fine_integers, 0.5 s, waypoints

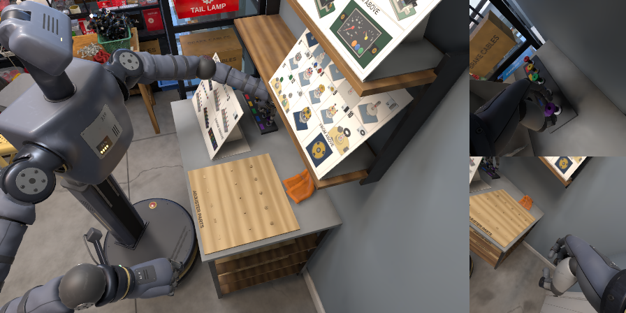R 442 -301 352, 0 0 -100, 76 65 0, 11, tips 17 28 107, 17 66 108, 6 43 74, -10 40 66, -21 39 60. L 514 560 69, 7 -12 -99, 52 -84 14, 29, tips 15 -25 124, 24 -70 125, 6 -69 125, -10 -40 66, -21 -39 60. Base. Camera 661 -401 1082, -19 55 -81, 95 31 -1
44165,-30054,35163,-13163,-28472,-44,1133,1697,2831,10661,1726,6594,10834,641,4334,7387,-957,4011,6575,-2092,3905,5957,51446,56040,6861,28961,8168,617,2941,1463,-2493,12427,2399,-6956,12533,613,-6911,12520,-986,-4038,6585,-2106,-3947,5979,0,0,0

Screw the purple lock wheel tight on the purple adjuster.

44161,-30043,35165,-13162,-28469,-44,1163,1697,2837,10660,1711,6580,10823,639,4340,7308,-962,4004,6573,-2133,3905,5888,51408,56107,6829,29765,4156,330,1567,1573,-3662,12183,2351,-6215,12437,612,-6234,12329,-993,-3984,6499,-2171,-3923,5914,4,2,2
